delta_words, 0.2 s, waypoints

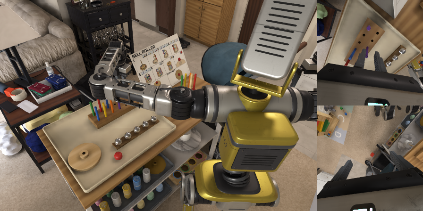R 664 564 760, 0 100 0, -100 0 3, 110. L -196 670 914, 0 100 0, 90 0 -45, 25. Base. Camera 858, 0 67 74, 100 0 0

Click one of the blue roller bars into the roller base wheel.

R right 0 L left 44 down 3 near 16 ccw 1 B500500500
